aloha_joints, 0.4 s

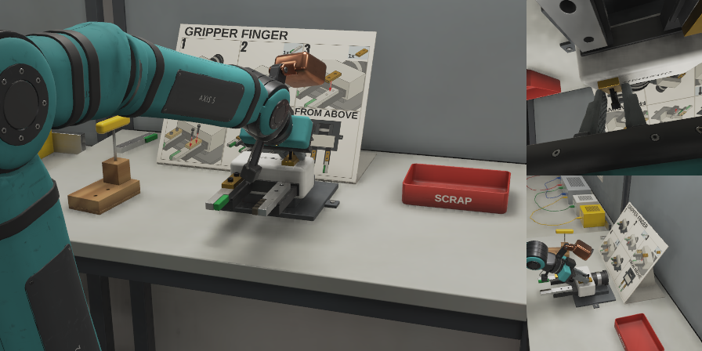R joints 12 -18 126 18 19 -22, 628 -97 105, 80 -7 -60, 8 100 0, 21. Base. Camera -666 -395 536, 91 25 -34, 26 -97 -2
[0.209, -0.310, 2.204, 0.319, 0.332, -0.377, 0.19, 0.000, 0.000, 0.000]

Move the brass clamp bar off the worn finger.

[0.210, -0.310, 2.204, 0.322, 0.332, -0.381, 0.35, 0.000, 0.000, 0.000]
